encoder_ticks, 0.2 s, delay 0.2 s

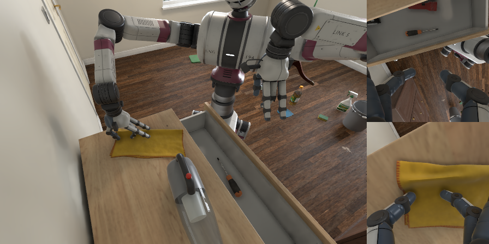R joints 119 49 46 89 -69 -68 -86, 559 -353 201, -1 3 -100, -42 91 3, 40, tips 0 -30 145, 23 103 129, 0 28 147, -23 103 129. L joints 123 36 90 106 -61 -100 97, 436 135 445, 0 0 -100, -91 -42 0, 40, tips 0 30 145, 23 -101 131, 0 -28 146, -23 -101 131. Torso joints 242. Camera 962 45 826, -65 -21 -73, -31 95 0
3398,2600,2575,3058,1262,1279,1072,40,0,-30,145,23,103,129,0,28,147,-23,103,129,3449,2462,3075,3252,1352,905,3148,40,0,30,145,23,-101,131,0,-28,146,-23,-101,131,242

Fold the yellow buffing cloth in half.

3451,2597,2555,3077,1265,1254,1343,26,0,-23,144,23,102,130,0,20,146,-23,102,130,3449,2462,3075,3251,1352,905,3148,41,0,30,144,23,-103,129,0,-29,146,-23,-103,129,242
